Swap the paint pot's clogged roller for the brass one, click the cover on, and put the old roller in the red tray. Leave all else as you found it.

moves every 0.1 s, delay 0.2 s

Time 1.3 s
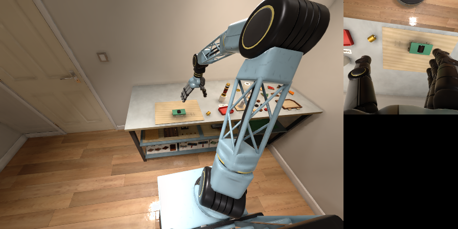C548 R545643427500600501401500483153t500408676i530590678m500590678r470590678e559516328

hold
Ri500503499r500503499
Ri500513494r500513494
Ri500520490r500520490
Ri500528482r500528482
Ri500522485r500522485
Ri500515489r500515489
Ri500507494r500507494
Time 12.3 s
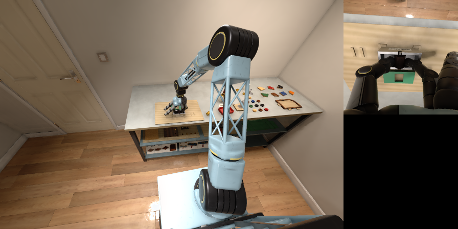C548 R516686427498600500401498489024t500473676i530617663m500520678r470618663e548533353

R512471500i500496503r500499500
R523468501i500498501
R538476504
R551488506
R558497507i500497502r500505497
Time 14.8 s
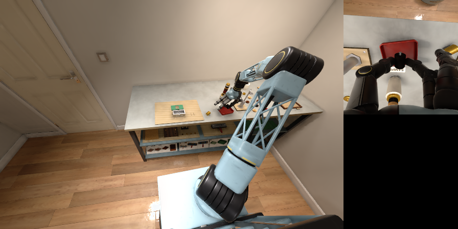C548 R629681438497600500401497489023t500473676i530596676m500520678r470608670e603548347

hold
hold
R500500500
R499507499
R499514499
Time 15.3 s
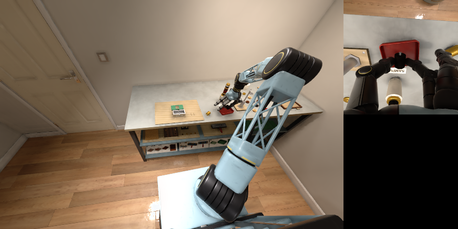C548 R629682438498600500401498489023t500473676i530596676m500520678r470608670e603548347

R500518500
R501517500
R500514500
R500509500
R500504499
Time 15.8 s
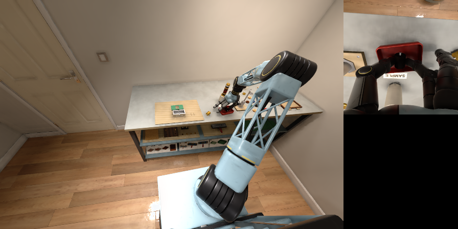C548 R629690438498600500401498489023t500473676i530596676m500520678r470608670e604552349

hold
hold
hold
R500500500t500513496i500499500m500481493
Rt500505499m500493498
R500500500t500499500i500501500m500501500
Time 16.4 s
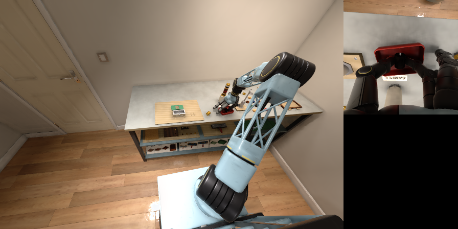C548 R629692438498600500401498489023t500473676i530596676m500520678r470608670e605553350

Ri500501500
Rt500499500
R499498500t500499500m500500499
R499489500t500497500m500502500
R498478499500501500500t500493500i500509495m500509500r500506496
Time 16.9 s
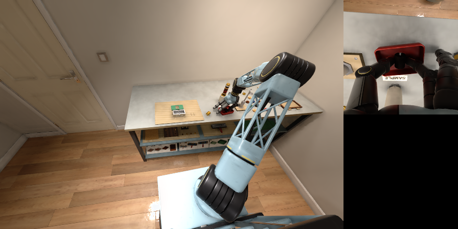C548 R630692438498600500401498489028t500472676i530596676m500522678r470608670e605553350

R491468497500506500500t500493499i500517490m500510500r500507495
R482464495500512501500t500496500i500518489m500507500
R469472493500519503500t500499500i500516489r500511492
R461484491500524504500t500501500i500514490r500509492
R457494490500527504500i500510492r500509492
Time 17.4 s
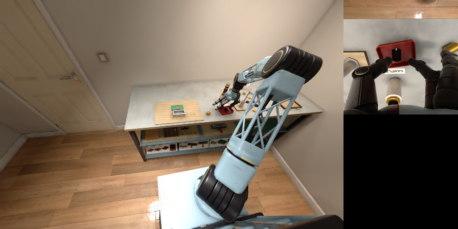C548 R625680437497600501400497498043t500465676i530610668m500531678r470613667e600545346

R456498490500528504500i500506495r500506495
R457500489501527504500r500504497
R458502489501527503500i500502499
R458504489501526503500
R461507490502524503500
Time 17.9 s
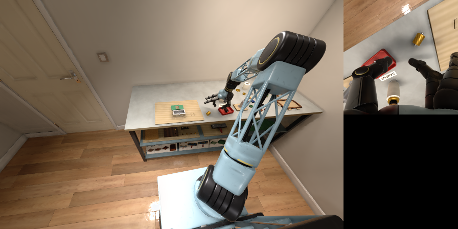C548 R603676432492600505411491545042t500466676i530624658m500531678r470625657e587534342

R473513493502517502500
R484516496501509501500i500501499
R493512499500504501500
hold
hold
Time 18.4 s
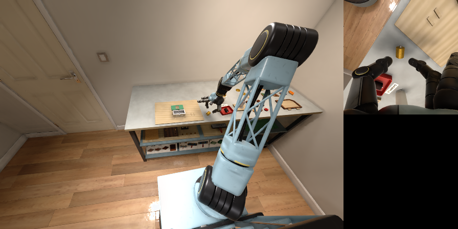C548 R587681429492599511434486573042t500466676i530623658m500531678r470625657e577530342

hold
R500509500
R499517500
R499521500
R499519500
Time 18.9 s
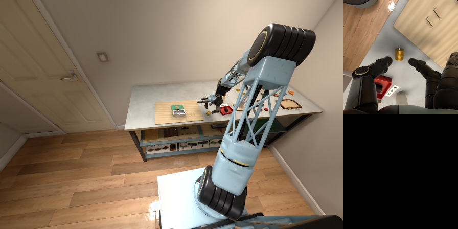C548 R586683429491599511434486574042t500466676i530623658m500531678r470625657e578531343

R499515499
R500510500
R500505500
hold
hold
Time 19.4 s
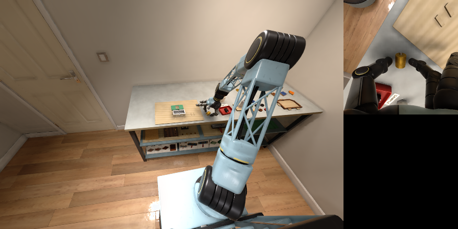C548 R586692429491599511434486574042t500466676i530623658m500531678r470625657e579535348

Rt500503500m500497500
Rt500506500m500494500
Rt500510500m500490500
Rt500511500m500489500
Rt500508500m500494500
Rt500502499i500500499m500494498r500499501
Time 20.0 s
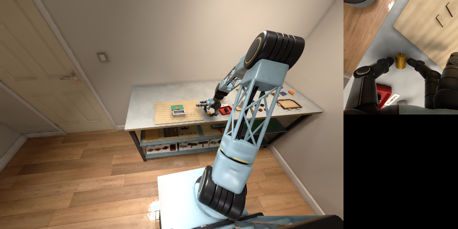C548 R586693429491599511434486574032t500471676i530623658m500526678r470625657e579536348

Rt500508496i500497502m500484493r500495504
Rt500514494i500494505m500474489r500492507
R500495500t500515494i500493505m500477490r500492507
R500487500t500517494i500494504m500475490r500492506
R498475500500499500500i500496503m500476490r500492506
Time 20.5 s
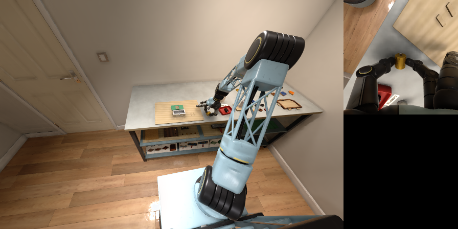C548 R586693428491599511434486574024t500474675i530617664m500521677r470620661e580536348

R495463500500498500500i500499500r500492505
R486460500499494499500i500502499r500492505
R473468500499488499500
R462481500498483499500i500496502r500493504
R457491500498482498500i500498501r500493504
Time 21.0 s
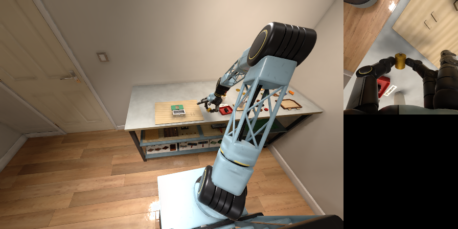C548 R583679429491599510431486571023t500475675i530608670m500521677r470608670e576529341

R453496499498482498500i500498501
R452498499499482498500i500496502r500496502
R454499498499482498500
R455499497499483498500
R454499496499483498500i500496502r500498501
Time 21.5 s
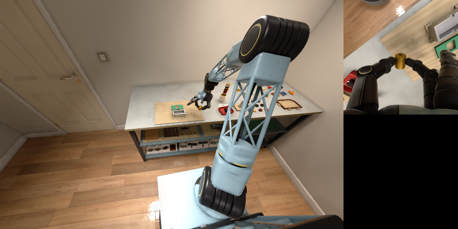C548 R561674428492600505412491546023t500475675i530605672m500521677r470600674e567526341

R454499497499482499500
R455499497499482498500
R456500497500483498500i500497501r500498500
R455501497500483498500
R456503499500484498500
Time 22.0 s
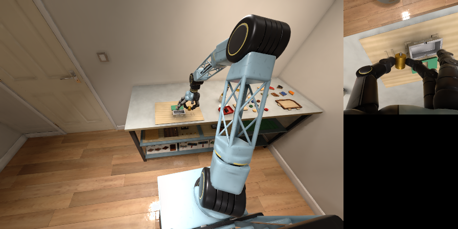C548 R537674427495600501401495515023t500475675i530599675m500521677r470597676e558526343

R464508501500487499500i500497501r500499501
R476513500500493500500
R489511500500497500500
R497505500
hold
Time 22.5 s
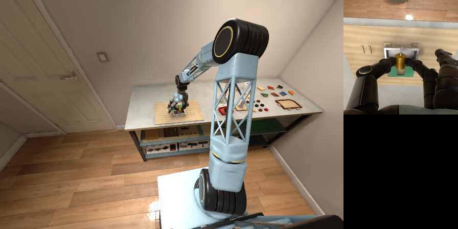C548 R517677426498600500400498491023t500475675i530595676m500521677r470595676e550529348

hold
hold
R500503499
R500507499
R500509499
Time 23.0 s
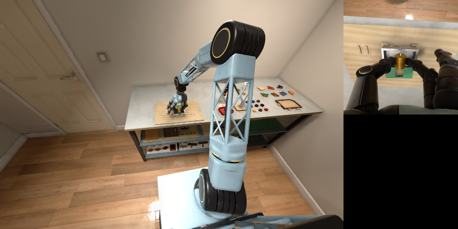C548 R516679426498600500401498490023t500475675i530595676m500521677r470595677e549530349

R500508499
R500507499
R500506500
R501505500
R500504500
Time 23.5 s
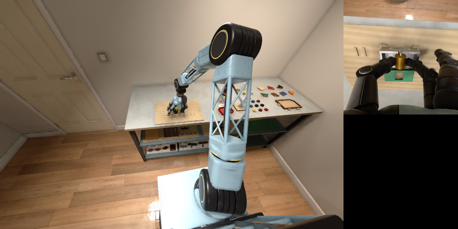C548 R516683426498600500401498490023t500475675i530595676m500521677r470595677e549532351

R500504500
R499502500
R499500500
hold
hold
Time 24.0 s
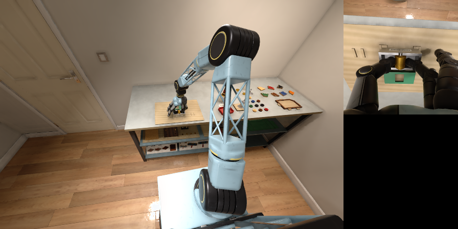C548 R516685426498600500401498490023t500474675i530595676m500521677r470595677e549533353

R500500500t500509497m500488496
R500499500t500501500m500499500
Rt500499500m500501500
hold
Rt500499500
R500498500m500501500
R500487500t500495500i500502499m500505500r500502499
R500476501t500490499i500515492m500510500r500516491
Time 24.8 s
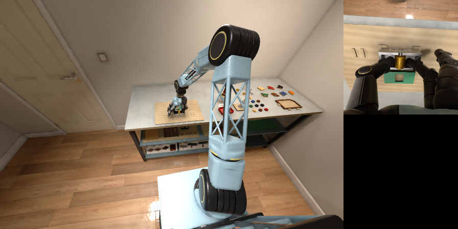C548 R516685426498600500401498490027t500472676i530595676m500523678r470595677e549533353

R500474508t500488500i500517491m500513500r500521488
R498479516t500488500i500517490m500513500r500520487
R497489521t500488500i500515489m500513500r500514490
R497495521t500488500i500513490m500512500r500510492
R498498520t500488500i500510492m500512500r500507494
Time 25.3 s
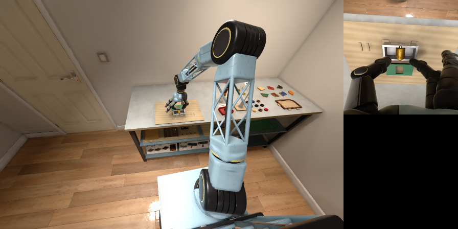C548 R516675430498600500401498490051t500461676i530610668m500535678r470613666e549530349

R498500520t500487500m500512500
R498502520t500487500m500512500r500502498
R497504520t500487500m500512500
R498507518t500488500m500512500
R498510516t500488500m500512500
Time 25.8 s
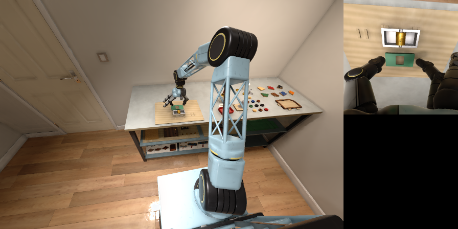C548 R515674440498600500401498490086t500444676i530624658m500553678r470624658e549535355

R499514512t500487500m500512500
R499516509t500486500m500511500
R499517505t500490500m500508500
R499515503t500495500
R499509501t500499500
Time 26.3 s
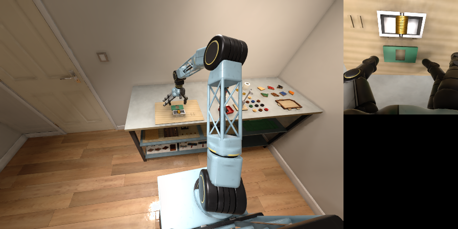C548 R514680448498600500401498490121t500427676i530624657m500571678r470624657e548542362

R500503500
hold
hold
R500507500
R499513500500499500500
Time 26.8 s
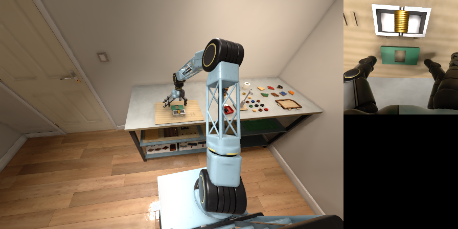C548 R514685449498600500401498490130t500422676i530624657m500575678r470624657e548544364

R499515500
R499512500
R500509499
R500507499
hold
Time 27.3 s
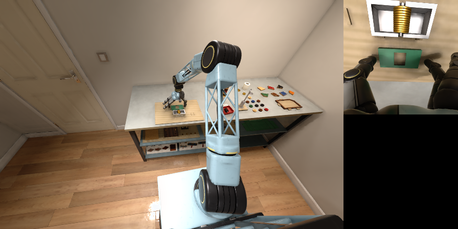C548 R513690449498600500401498489130t500422676i530624657m500575678r470624657e547547366

hold
hold
Rt500505500m500497500
Rt500508500m500493500
R500501500t500511500m500490500
Rt500511500m500490500
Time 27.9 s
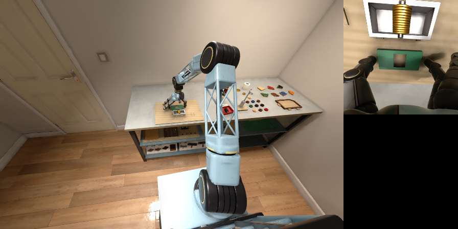C548 R513692449498600500401498489130t500422676i530624657m500575678r470624657e547548367

Rm500495500
Rt500499501
Rt500501501i500497502m500491501r500497502
Rt500505502i500493506m500485501r500493506
Rt500508502i500492506m500484501r500492506
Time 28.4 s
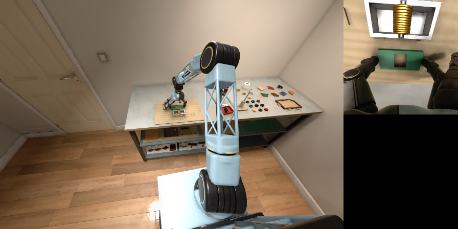C548 R513692449499600500401499489114t500429676i530624657m500567678r470624657e546548367

Rt500511501i500492506m500483500r500492506
Rt500513501i500492506r500492506
Ri500492505r500492505
Rt500511501i500492505m500483500r500492505
R500497500i500492505r500492505
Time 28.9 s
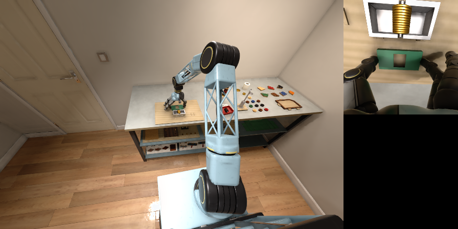C548 R513692449499600500401499489112t500428676i530614665m500563678r470614665e546548367

R500489500i500492505r500492505
R500476498t500512501i500492504r500492505
R500462495i500491504r500491504
R502461484
R505470467500500500500
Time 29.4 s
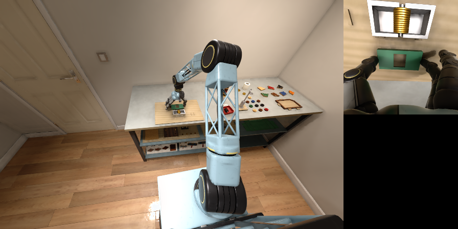C548 R513687448498600500401498489112t500429676i530602673m500563678r470602673e547545365

R506485457t500511501i500498502r500498501
R506498455
R505508465
R503512480
R501511493
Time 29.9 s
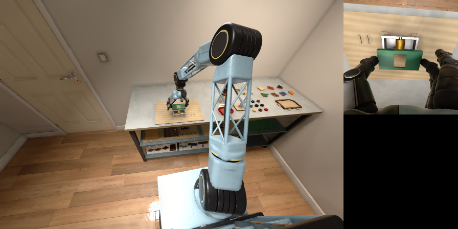C548 R515675432498600501401498489112t500429676i530596676m500564678r470595676e549531350

hold
hold
R500499499
hold
R500502499
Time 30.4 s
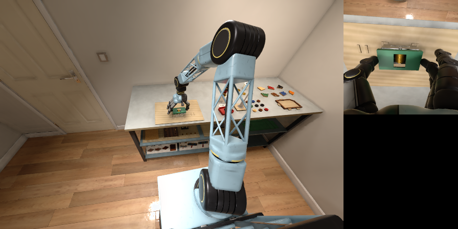C548 R516679427498600500401498489112t500429676i530595677m500564678r470594676e549530349

R499505499
R498508499
R499508499
R500506499
R501504501
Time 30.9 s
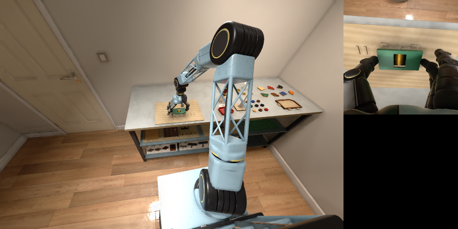C548 R516681426498600500401498489112t500429676i530595677m500564678r470594676e549531350

R502503502
R503503502
R502502502
hold
hold
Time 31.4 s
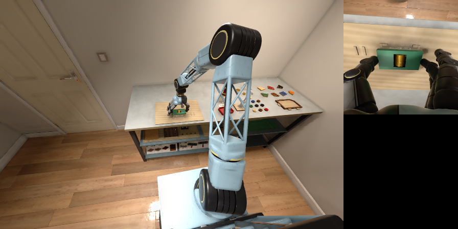C548 R516683426498600500401498489112t500429676i530595677m500564678r470594676e549532351

R499502499
hold
hold
R499500500
hold
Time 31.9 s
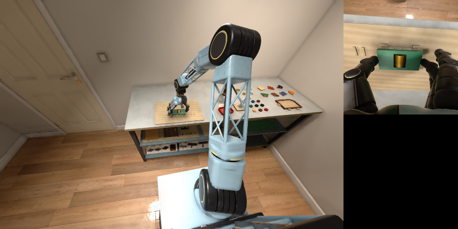C548 R516684426498600500401498489112t500429676i530595677m500564678r470594676e549532352

hold
R500501500t500520501i500503498m500471499r500504499
R500502500t500531500m500454494r500504498
R500504500t500534499i500502499m500451492r500502499
R500506500i500499500m500451492r500498500
R500508500i500498501r500498501
R500509500r500498501
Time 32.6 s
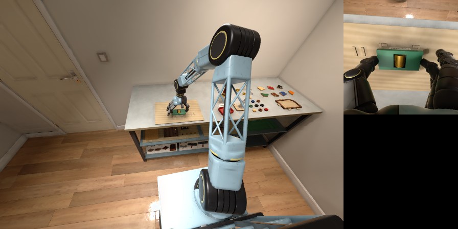C548 R516684427498600500401498489110t500429676i530597675m500563678r470597675e549532352

Ri500499501
hold
hold
hold
hold
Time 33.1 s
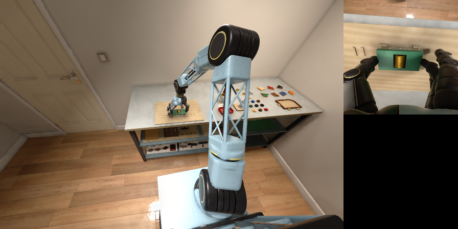C548 R516684427498600501401498489110t500429676i530595676m500563678r470595676e548533353

hold
R501506500t500517501m500474499
R501504500t500499500m500500501
hold
Rt500499500m500500501
Rt500499500m500499500
R500500500m500499500
Rt500495501i500502499m500504500r500502499
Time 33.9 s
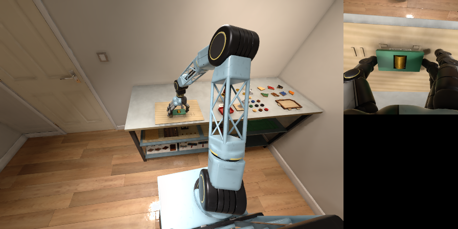C548 R516685427498600500401498489115t500427675i530595676m500566678r470595676e549533353

R500499500t500489501i500515492m500512500r500515492
R500495500t500489501i500517491m500518499r500517491
R500489499t500491500i500516490m500512500r500516490
R500479499i500513490m500505500r500515489
R500471498t500499499i500510492r500513490
R500462492t500501500i500510492m500499500r500509493
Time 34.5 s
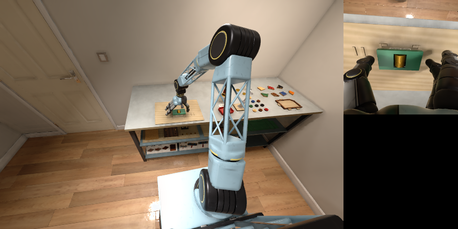C548 R516683426498600500401498489143t500415676i530611668m500581678r470611668e549532352

R501460485t500502500i500507494r500505496
R502468483t500502500
R503481485t500502500
R502493491
hold
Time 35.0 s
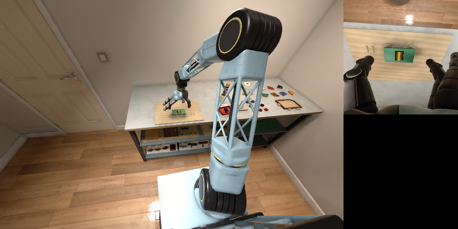C548 R516665422498600501401498489142t500416676i530624658m500581678r470624658e550522339

hold
hold
hold
hold
hold
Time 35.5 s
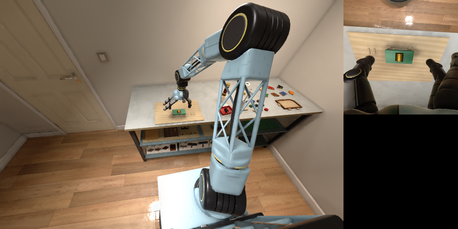C548 R517663419498600500401498489141t500417676i530624657m500581678r470624657e550520336

hold
hold
hold
hold
hold
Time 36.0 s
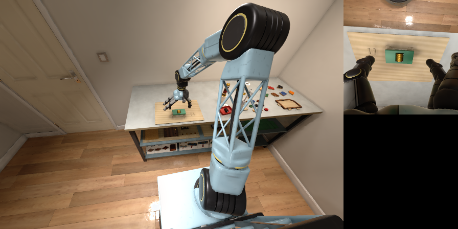C548 R517663419498600500401498489141t500417676i530624657m500581678r470624657e550520336

hold
hold
hold
hold
hold
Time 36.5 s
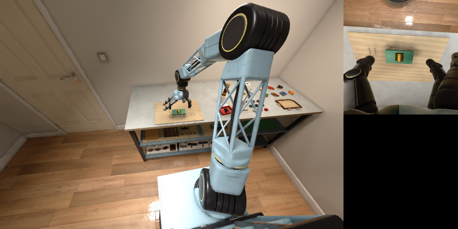C548 R517664419498600500401498489141t500417676i530624657m500581678r470624657e550520336

done
